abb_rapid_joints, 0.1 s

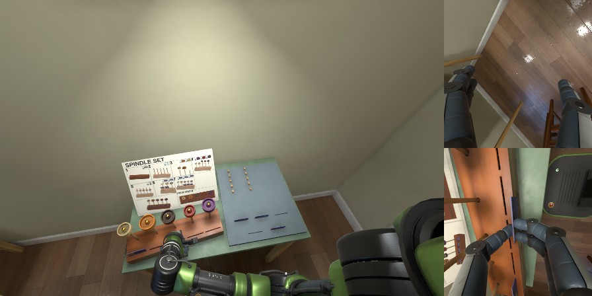R joints -72 -1 102 -50 -83 -120, 312 120 906, 22 -12 -97, -97 -13 -20, 0, tips 0 -12 146, 12 2 142, -12 2 142. L joints 88 20 67 -13 -96 -49, 112 749 827, 30 29 -91, -71 -57 -42, 126, tips 0 75 145, 12 -74 147, -12 -74 147. Torso joints 713. Base. Head -9 49. Camera 108 -9 1716, 65 -10 -75, -15 -99 0
T_ROB_R: MoveAbsJ [-72.3,-1.1,102.2,-49.5,-83.3,-119.8], vmax, fine, tool0;
T_ROB_R: g_MoveTo 0.0;
T_ROB_R: Set_thumb [0.0,-12.0,145.8];
T_ROB_R: Set_index [11.5,1.8,142.2];
T_ROB_R: Set_middle [-11.5,1.6,142.3];
T_ROB_L: MoveAbsJ [88.4,19.7,67.4,-12.8,-95.8,-48.6], vmax, fine, tool0;
T_ROB_L: g_MoveTo 126.1;
T_ROB_L: Set_thumb [0.0,75.2,145.4];
T_ROB_L: Set_index [11.5,-74.1,146.5];
T_ROB_L: Set_middle [-11.5,-74.1,146.5];
Set_torso [713.1];
Set_base [0.0,0.0,0.0];
Set_head [-8.7,48.7];

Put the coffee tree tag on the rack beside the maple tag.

T_ROB_R: MoveAbsJ [-74.5,6.8,93.2,-49.2,-82.9,-118.3], vmax, fine, tool0;
T_ROB_R: Set_thumb [0.0,-3.5,142.3];
T_ROB_R: Set_index [11.5,-2.9,140.1];
T_ROB_R: Set_middle [-11.5,-2.9,140.3];
